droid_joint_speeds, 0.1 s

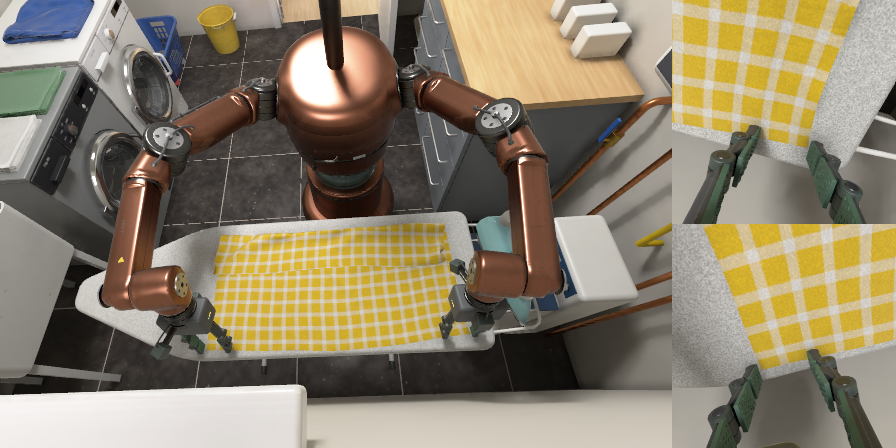R joints 124 59 -115 45 -56 74 6, 859 -338 908, 28 0 -96, 1 100 0, 58. L joints 126 52 -116 45 -54 78 13, 848 261 907, 21 0 -98, -3 100 -1, 59. Torso joints 163. Camera 964 22 1730, -45 -5 -89, 3 100 -7

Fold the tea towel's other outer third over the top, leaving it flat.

[-0.01, -0.01, 0.00, -0.01, 0.00, 0.00, -0.01, 0.58, -0.01, -0.01, 0.00, -0.02, 0.00, 0.00, -0.01, 0.58, 0.000]
